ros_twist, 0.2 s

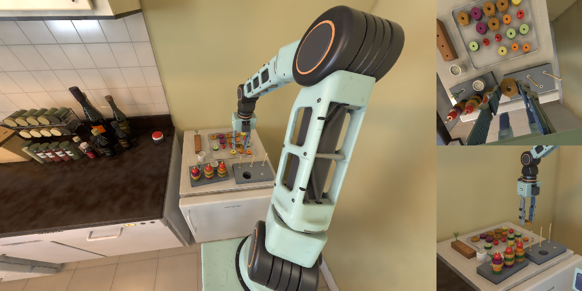R 507 -46 185, 0 0 -100, -1 -100 0, 45. Base. Camera 0 126 718, 69 -8 -72, -12 -99 0

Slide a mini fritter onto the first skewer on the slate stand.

twist: {linear: {x: -0.042, y: -0.010, z: -0.005}, angular: {x: 0.00, y: 0.00, z: 0.00}}
gripper: {position: 0.039}
cmd_vel: {linear: {x: 0.000, y: 0.000}, angular: {z: 0.00}}
